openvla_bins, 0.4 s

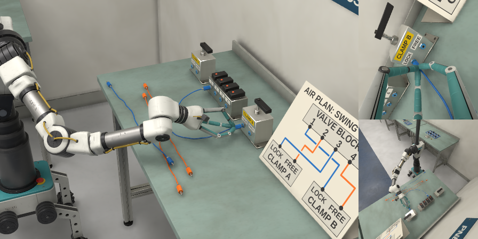R 185 25 1795, 84 19 50, -41 83 37, 0, tips 0 -3 197, 7 2 198, -7 3 198. Base. Camera 1947, -1 -83 -56

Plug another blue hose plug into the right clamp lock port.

141 122 131 128 128 128 0 128 125 129 132 130 130 124 130 130 128 128 128
